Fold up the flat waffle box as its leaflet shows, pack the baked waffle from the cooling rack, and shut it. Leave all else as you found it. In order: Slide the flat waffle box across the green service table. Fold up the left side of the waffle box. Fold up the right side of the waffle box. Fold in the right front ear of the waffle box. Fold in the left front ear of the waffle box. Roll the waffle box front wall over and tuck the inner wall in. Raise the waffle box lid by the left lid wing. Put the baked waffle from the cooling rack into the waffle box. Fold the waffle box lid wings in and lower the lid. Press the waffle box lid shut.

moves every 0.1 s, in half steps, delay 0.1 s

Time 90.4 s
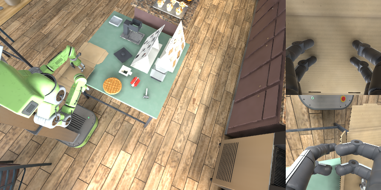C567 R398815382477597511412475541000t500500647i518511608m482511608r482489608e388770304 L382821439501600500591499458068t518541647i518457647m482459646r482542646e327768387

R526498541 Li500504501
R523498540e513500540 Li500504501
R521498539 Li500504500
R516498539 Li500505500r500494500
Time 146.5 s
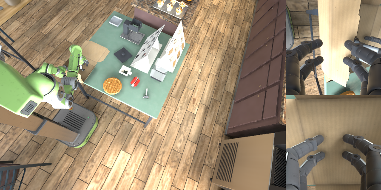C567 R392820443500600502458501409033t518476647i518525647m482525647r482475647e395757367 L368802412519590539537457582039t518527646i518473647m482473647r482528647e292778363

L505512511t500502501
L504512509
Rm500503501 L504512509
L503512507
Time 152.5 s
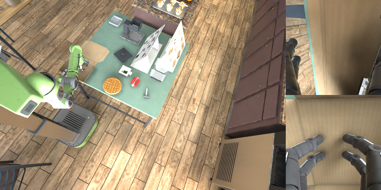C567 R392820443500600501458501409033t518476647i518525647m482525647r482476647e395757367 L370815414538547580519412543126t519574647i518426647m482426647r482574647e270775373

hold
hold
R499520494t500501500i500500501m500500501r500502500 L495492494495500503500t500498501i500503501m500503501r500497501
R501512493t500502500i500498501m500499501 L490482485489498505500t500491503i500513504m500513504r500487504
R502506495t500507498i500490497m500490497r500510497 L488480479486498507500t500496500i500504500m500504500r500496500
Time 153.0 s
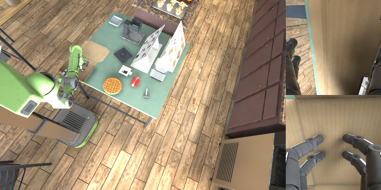C567 R392820443500600501458501409032t518476647i518524647m482524647r482476647e395757367 L369814413538549579520413545126t519573647i518428647m482427647r482573647e269774374

R500498496t500514495i500480493m500480493r500521493 L485480478486500507500t500493502i500510503m500511503r500490503
R501492497t500520492i500471487m500471487r500529488 L485480478486500507500t500503498i500494497m500495497r500505497
R500486496t500513495i500482493m500482493r500517493 L486482476487500506500t500499499i500499498m500499498r500501498
R502490490505500497500t500492505i500512506m500512506r500488506 L488482475487500506500i500497497
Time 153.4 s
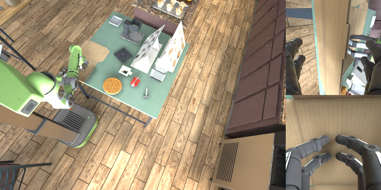C567 R392819443500600501458501409000t518492641i518504639m482506640r482494640e395757366 L365809408535559573524419554118t518568648i518434649m482434649r482566649e268773376

R501492488511500495500t500492505i500514507m500511506r500489506 L486484476487500506500t500494499i500503499m500504499r500496499
R502496486513500494500t500493504i500512506 L484486476487498506500i500503499
R501498484513500494500t500500501i500503502m500502502r500498502 L483486475488498508500t500493500i500506500m500506500r500494500
R503498483513502494500t500504498i500494498m500494498r500506498 L485484474488500508500t500492500i500509500
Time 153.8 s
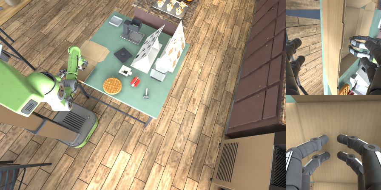C567 R392818441503600507458508410016t518484646i518515646m482515646r482485646e394759360 L362807404532566568527425560112t518564647i518435647m482436647r482564647e267772378

R504498485513500494500t500502500i500499500m500499500r500501500 L485484474486500507500t500491500i500506500m500506500r500494500
R504500485513500494500t500503499i500496498m500495498r500505498 L483484475484500508500t500493500i500509500m500510500r500490500
R503500483513500494500t500509497i500487495m500487495r500513495 L483484473482500509500t500494500i500511500m500511500r500489500
R503500483514500493500t500502501i500498501m500498501r500502501 L483484475482500509500t500495500i500511500m500511500r500489500
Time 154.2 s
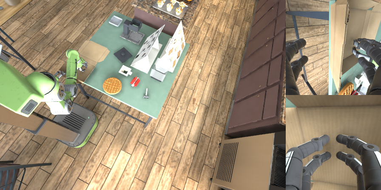C567 R393818438507598516458518411011t518486646i518513645m482513646r482487646e394762352 L359804398529574560531433568095t518554647i518443647m482443647r482557647e267771379

R501500484513500494500t500501501i500500502m500500502r500500502 L483488475480500509500t500495500i500511500m500511500r500489500
R502500486513500494500t500500502i500502503m500501503r500499503 L485494478480498509500t500495500i500511500m500511500r500489500
R503500488513500494500t500503501i500498501m500498501r500502501 L487498482480498509500t500494500i500512500m500511500r500489500
R503502488511500495500t500504500m500496500r500504500 L489502487482500509500t500493500i500512500m500512500r500488500
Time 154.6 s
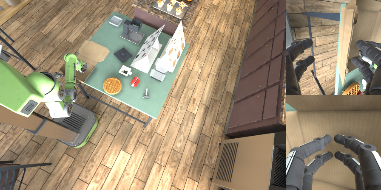C567 R394818435513596527460530413003t518491646i518509646m482509646r482491646e394765342 L355801392523585548535447578073t518547647i518458647m482458647r482542647e268770375

R501504488510500497500t500504500i500496500m500495500r500505500 L494506492486500507500t500492500i500512500m500512500r500488500
R501508488508500498500t500503498i500496498m500495498r500505498 L496508495491500504500t500491500i500505500m500505500r500495500
R501508488507500497500t500511495i500484492m500484492r500516492 L497512499t500488500i500505500m500506500r500494500
R502508490507500497500t500520489i500472483m500471482r500529482 L500514500499500503500t500494499i500504499m500504499r500496499
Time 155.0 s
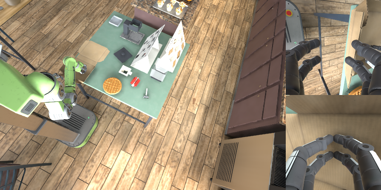C567 R394818434514593532460535415000t518493647i518507647m482507647r482493647e394767338 L353803391519590540537456582053t518539647i518470647m482469647r482531647e269771372

R500508491507500497500t500525485i500465476m500464475r500536475 L502512499498500501500t500492498i500516496m500517496r500483496
R501506493 L502506499t500498500i500501500m500502500r500499500
Rt500524485 L500502500500500500500t500495500i500505499m500505499r500495499
Lt500499501i500493502m500493502r500507502
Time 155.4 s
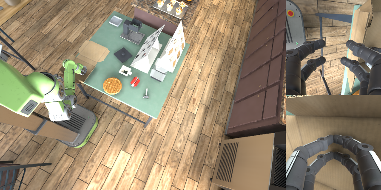C567 R394820432517592536461540417000t518496645i518505645m482505646r482495646e395768334 L353805391519590539537457582036t518529646i518478645m482478646r482523646e268771371

hold
hold
Lm500498500r500502500
L501498497
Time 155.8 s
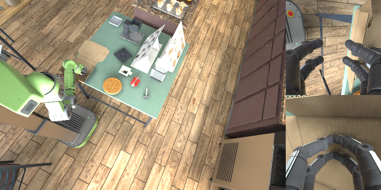C567 R394820432517592536461540417000t518496645i518505645m482505646r482495646e395768334 L353805391518590539537457582040t518528647i518473647m482472647r482527647e268771371

L500498496
hold
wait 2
R500502500
R500508500
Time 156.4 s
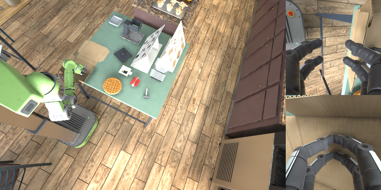C567 R394820432517592536461540417000t518496645i518505645m482505646r482495646e395768334 L353805391518590539537457582040t518528647i518472647m482472647r482528647e268771371

R499512498
R501516497m500466476
R501518497
R501520497
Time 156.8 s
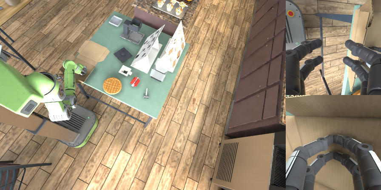C567 R394821432517591537461541417000t518495646i518505645m482504645r482495646e395768334 L353805391518590539537457582040t518528647i518472647m482472647r482528647e268771371

R501522497
hold
R502522499i500467478
R502524499
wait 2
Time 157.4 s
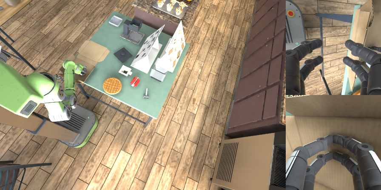C567 R394821432517591537461541418000t518495646i518504644m482504645r482495646e395769334 L353805390518590539537457582040t518528647i518472647m482472647r482528647e268771371

L505502515
L509502524
L510502526
L510500526
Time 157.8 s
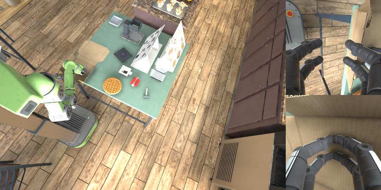C567 R394821432517591537461541418000t518495646i518504644m482504645r482495646e395769334 L354805393518590539537457582040t518528647i518472647m482472647r482528647e269771368

L509496523
L508492521
L509492518
L510494515
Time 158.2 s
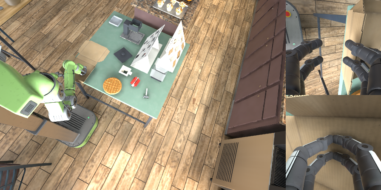C567 R394821432517591537461541418000t518495646i518504644m482504645r482495646e395769334 L355804397518590539537457582040t518528647i518472647m482472647r482528646e272772364

L508494516
L508494516
L508494516
L509494518
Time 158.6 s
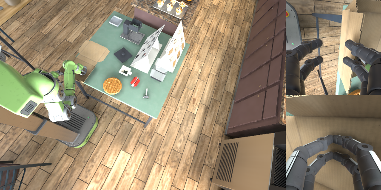C567 R394821432517591537461541418000t518495646i518504644m482504645r482495646e395769334 L357803400518590539538457582040t518528647i518472647m482472647r482527646e276773362

L509496518
L509496518
L507496519
L508496521r500501501
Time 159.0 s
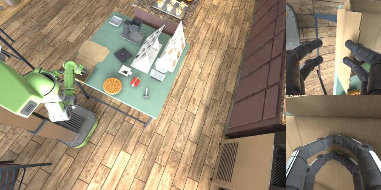C567 R394821432517591537461541418000t518495646i518504644m482504645r482495646e395769334 L358801403518590539537457582040t518528647i518472647m482472647r482527646e279774361

L510498522
L511500523r500502501
L511500523r500502500
L509500524
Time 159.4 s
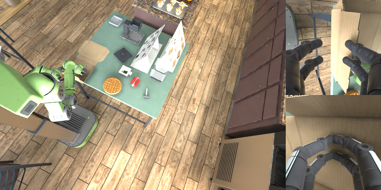C567 R394821432517591537461541418000t518495646i518504644m482504645r482495646e395769334 L360801407518590539538457582040t518528647i518472647m482472647r482527647e283775360

L509502520
L509502518
L508502516r500502500
L508502516
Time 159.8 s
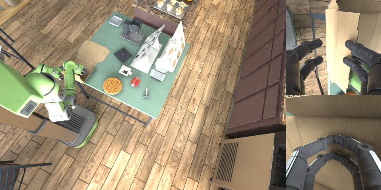C567 R394821432517591537461541418000t518495646i518504644m482504645r482495646e395769334 L362801411518590539537457582039t518528647i518472647m482472647r482527647e287776360

Lr500503500
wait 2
Lr500504501
hold
Lt500502501
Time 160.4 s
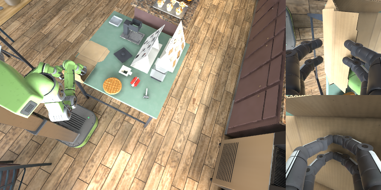C567 R394821432517591537461541417000t518495646i518504644m482504645r482495646e395769334 L362801412518590539537457582038t519527646i518472647m482472647r482527646e287776360

hold
L501502506t500503501r500505501
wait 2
L503496507
L504490509499502498500
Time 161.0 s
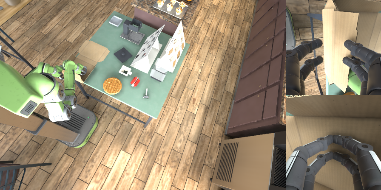C567 R394821432517591537461541417000t518495646i518504644m482504645r482495646e395768334 L362801412518590539538457582038t518527647i518472647m482472647r482527646e287776360

L505490511t500504501r500505501
L503494512
L504498509r500505501
L504500509t500506501
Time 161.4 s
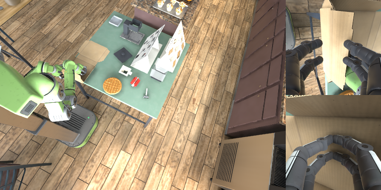C567 R394821432517591537461540417000t518495646i518504644m482504645r482495646e395768334 L363799413520590538538457582037t518526646i518472647m482472647r482528647e289776360

L504502509
Lt500507501
L504504509
Lt500508501
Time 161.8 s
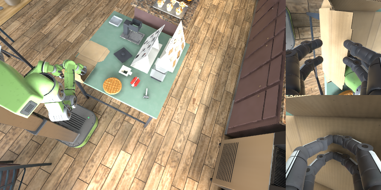C567 R394821432517592537461540417000t518495646i518504644m482504645r482495646e395768335 L363799413520590538538457582037t519526646i518472647m482472647r482528646e290776360

L504506509
Lt500509501
L505508506
L505510506r500506502
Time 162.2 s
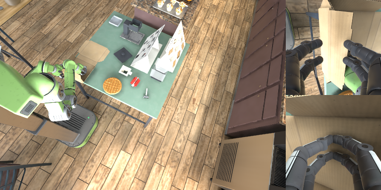C567 R394821432516592536461539417000t518495646i518504645m482504645r482495646e395768335 L363799414520590539538457582037t519526646i518472647m482472647r482528646e290776360

L503510507t499509502
L503510507t499509502
Lr500504501
Lr500503501
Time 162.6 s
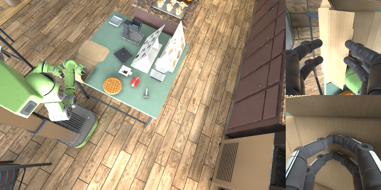C567 R394821432516592535461539417000t518495646i518504645m482504645r482495646e395768336 L364800414520590539537456582040t518528646i518472647m482472647r482530647e289777360

hold
Lr500501501
Lt500506501r500501500
L503506505r500501500
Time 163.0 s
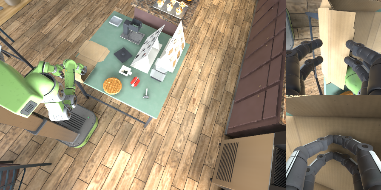C567 R394821432516592535460538417000t518495646i518504645m482504645r482495646e395768336 L364800414520590539537456582041t518529647i518472647m482472647r482530647e289777360

L503508507t500505502r500500499
hold
L503508507t500499500i500504499m500504499r500494499
L503510507t500499500i500500499m500500501r500498500
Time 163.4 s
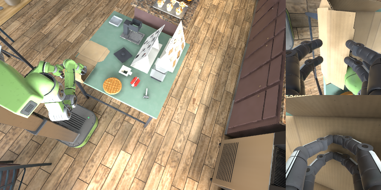C567 R394821432516592535460538417000t518495646i518504645m482504645r482495646e395768336 L364800415520590539537456582041t518529647i518472647m482472647r482530647e290777360

L503512505496500502500i500499500m500499500
L503512505t500502501m500498500
L503514505t500504501
hold
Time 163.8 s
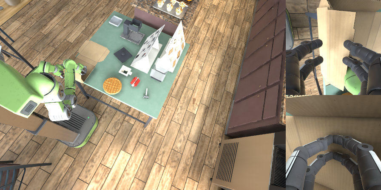C567 R394821432516592535460538417000t518495646i518504645m482504645r482495646e394768336 L364801415519590539537456582037t518525646i518472647m482472646r482526646e290777360

L503516505t500505502
L503518505t500506502r500502501
L503520507r500503501
L502520508t500508502
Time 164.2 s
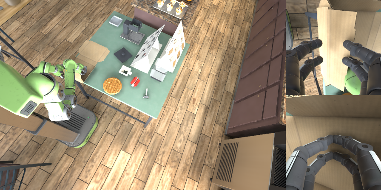C567 R394821432516592535461538416000t518495646i518504645m482504645r482495646e394768336 L364802415520590540537456582036t518524645i518472647m482472646r482526646e290777360

L503522510r500504501
L503524510t500509503r500505501
R500526496 L503526510t500510503r500506502
Lt500511503
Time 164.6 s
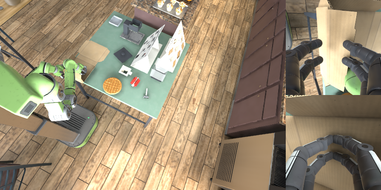C567 R394821432516592535461538416000t518495646i518504645m482504645r482495646e394768336 L364802415520589540537455581036t518524645i518472647m482472646r482525645e290777360

Lt500512504
L503524510t500513504r500507503
hold
Lt500513504r500507503
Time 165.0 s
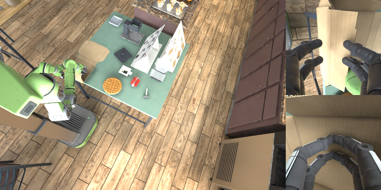C567 R394821433515593535461538416000t518495646i518504644m482504645r482495646e394768336 L364802415520589541537455581037t518525646i518472647m482472646r482526646e289777360

Lt500514504r500507503
Lr500508503
Lt500515503r500508502
Lt500515503
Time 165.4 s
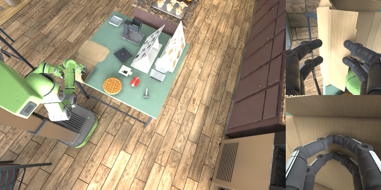C567 R394821433515593534461538416000t518495646i518504644m482504645r482495646e394768337 L364802415520589541537455581038t518526646i518472647m482472646r482527647e289777360

Lr500508502
Lr500508502
hold
Lr500508502
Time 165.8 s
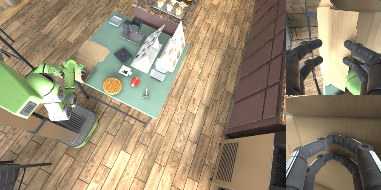C567 R394821433515593534460537416000t518495646i518504644m482504645r482495646e394768337 L364802415520589541537455581038t518526646i518472647m482472646r482527647e289777360

hold
hold
L503520510r500508502
L503514505
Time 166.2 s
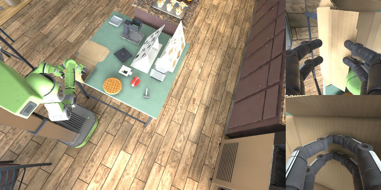C567 R394821433515593534460537416000t518495646i518504644m482504645r482495646e394768337 L364802415520589541537455581039t518527646i518472647m482472646r482528647e289777360

L502508504
L501504502r500507501
L498502501t500511502
L498500501r500505500
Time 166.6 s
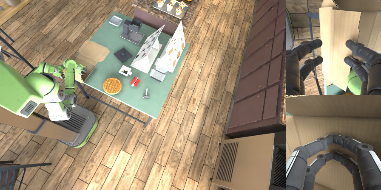C567 R394821433515593534460538416000t518495646i518504644m482504645r482495646e395768336 L364802414519590539537457582042t518530648i518472647m482472646r482531648e289777360

L497498499t500508501r500503500
R502524495 L497496499t500499500i500503500m500502500r500498499
L500496504t500492499i500505500m500504500r500494499
L503496512t500488498i500505500m500507500r500491499
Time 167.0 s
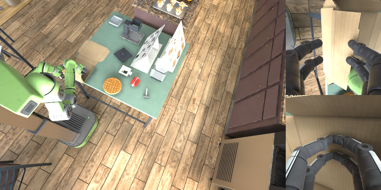C567 R394821433516592535461538417000t518495646i518504645m482504645r482495646e395768335 L363801414519590538538457582041t518531648i518474647m482473646r482532647e289776360

L506496513i500505500m500504500r500487499
L508496512t500491499i500507500m500506500r500487500
L508496512t500490500i500510500m500510500r500488500
L506496513t500495500i500505500m500504500r500495500
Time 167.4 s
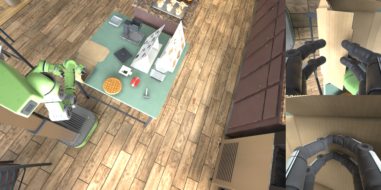C567 R394821433516592535461539417000t518495646i518504645m482504645r482495646e395768335 L364800416519591538538458582024t518520646i518480647m482479646r482520647e291777361

L505496511t500495500i500505500m500505500r500494500
L504496509t500495500i500505500m500505500r500495500
Li500505500r500495500
L504500503t500495500i500505500m500505500r500494500
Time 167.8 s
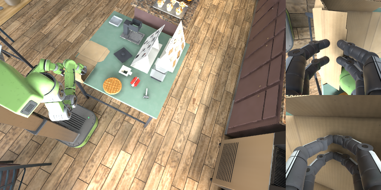C567 R394821433516592535461539417000t518495646i518504645m482504645r482495646e395768335 L365799418519591538538458582010t518512647i518487647m482486647r482513647e293777361

Lt500495500i500506500m500505500r500494500
L501500502t500495500i500505500m500505500r500494500
Lt500495500i500506500m500505500r500495500
Lm500505500
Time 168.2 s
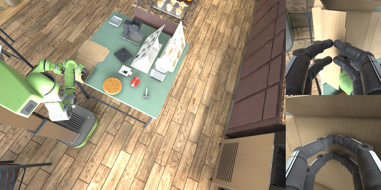C567 R394821433516592535461539417000t518495646i518504645m482504645r482495646e395768335 L365799418519591538538458582000t518507647i518492647m482491647r482507647e294777362

L501500502t500496498i500507497m500506498r500493497
Lt500487494i500519491m500517492r500482491
L501498502t500481490i500527484m500526485r500473484
L501494502t500473483i500538473m500536474r500463473
L502492504t500475484i500536475m500534476r500465475
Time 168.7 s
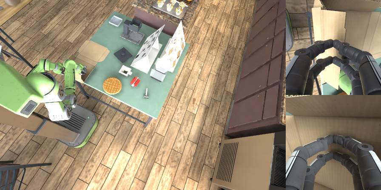C567 R394821433516592535461539417000t518495646i518504645m482504645r482495646e395768335 L365798418519591538538458582000t518504646i518494647m482494646r482504646e294777362

L502494504t500476485i500535476m500533478r500467477
L502494504t500475484i500537474m500535476r500465475
L501494502i500537473m500535475r500464474
L501494502
